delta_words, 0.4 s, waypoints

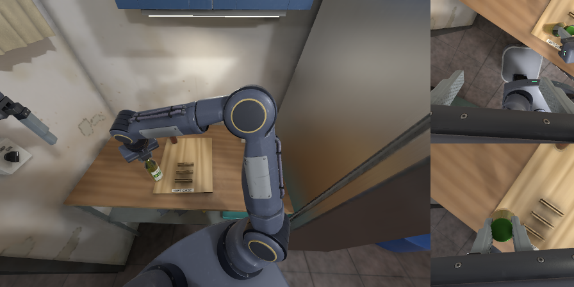R -278 464 343, -22 94 25, 76 0 65, 25. L -425 232 198, 0 100 0, 91 0 42, 110. Base. Head -25 48. Camera 706, 0 74 67, 100 0 0

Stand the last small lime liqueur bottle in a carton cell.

R right 124 up 35 away 74 cw 12 close 25 L right 0 tipaway 0 B500500500
